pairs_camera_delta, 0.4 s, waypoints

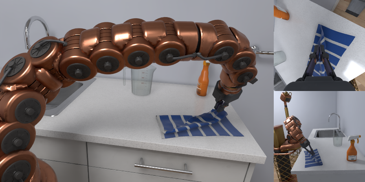R 312 61 752, 8 59 80, 39 72 -57, 3. Camera 1313, 4 -93 -37

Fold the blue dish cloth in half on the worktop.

position x=+1 y=+2 z=-1 rotation rx=+0.4 ry=-0.6 rz=+0.1 grip=+3
